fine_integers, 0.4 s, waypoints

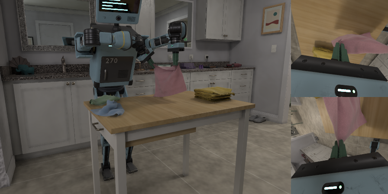R 372 178 977, 3 61 -79, 8 -79 -61, 2. L 611 196 997, 0 0 -100, -100 0 0, 3. Base. Camera 1614 -535 1017, -87 45 -18, 46 89 -1
37188,17785,97674,-24799,-859,-763,198,61071,19587,99733,-22248,22144,13,321,0,0,0

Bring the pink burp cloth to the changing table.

36692,17733,98013,-25342,-35,10,0,61322,19883,98455,-22272,22106,-9,438,0,9,0
